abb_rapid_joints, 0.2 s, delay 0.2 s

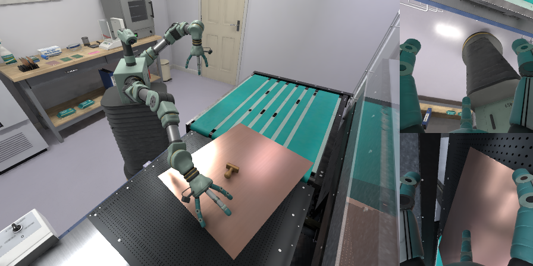R joints 120 53 127 51 98 31 -85, 404 -937 59, 54 -67 -51, -14 53 -84, 142, tips 0 -82 147, 74 38 146, -71 41 147. L joints 126 8 -94 78 -98 122 -60, 452 -14 236, 0 0 -100, 0 -100 0, 142, tips 0 82 147, 71 -41 147, -71 -41 147. Torso joints 280. Camera 291 -1271 717, 10 76 -64, 99 -14 -1
T_ROB_R: MoveAbsJ [120.0,53.3,127.1,50.6,98.1,30.7,-85.1], vmax, fine, tool0;
T_ROB_R: g_MoveTo 142.1;
T_ROB_R: Set_thumb [0.0,-82.1,146.7];
T_ROB_R: Set_index [74.2,38.0,146.2];
T_ROB_R: Set_middle [-71.0,41.2,146.6];
T_ROB_L: MoveAbsJ [125.5,8.2,-93.6,78.2,-97.9,122.1,-60.4], vmax, fine, tool0;
T_ROB_L: g_MoveTo 142.1;
T_ROB_L: Set_thumb [0.0,82.0,146.6];
T_ROB_L: Set_index [71.1,-41.0,146.5];
T_ROB_L: Set_middle [-71.1,-41.0,146.5];
Set_torso [279.6];

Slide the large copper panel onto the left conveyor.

T_ROB_R: MoveAbsJ [111.1,47.1,126.4,48.4,103.4,34.7,-80.8], vmax, fine, tool0;
T_ROB_R: Set_thumb [0.0,-82.0,146.7];
T_ROB_R: Set_index [56.2,50.0,148.1];
T_ROB_R: Set_middle [-71.1,41.4,146.5];
T_ROB_L: MoveAbsJ [125.5,8.2,-93.6,78.1,-97.9,122.1,-60.5], vmax, fine, tool0;
